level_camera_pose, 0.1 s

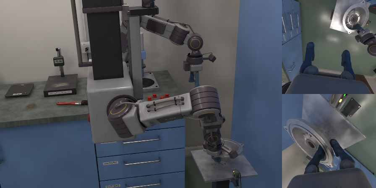R 275 779 1141, 26 89 38, -49 46 -74, 7. L 200 523 1315, 0 100 0, 13 0 -99, 72. Base. Camera 850, -2 39 92, 100 5 0
R569695535526589538451546426007 L550631579500600500513500401072 B500500500

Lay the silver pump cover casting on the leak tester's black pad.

R569692535530587539448549430000
